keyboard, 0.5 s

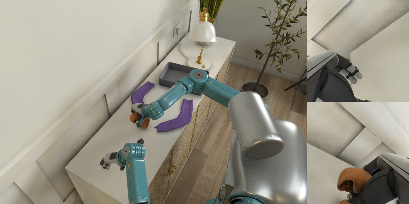R -86 958 813, -10 98 14, -57 -17 80, 10, tips 15 34 124, 21 58 125, 4 60 125. L -176 975 535, -1 100 0, 97 2 -25, 47, tips 15 -16 124, 21 -78 125, 4 -78 125. Base. Camera 1063, 0 72 70, 100 0 0

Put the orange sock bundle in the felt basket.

R> x1 B 6 -16 -1.9
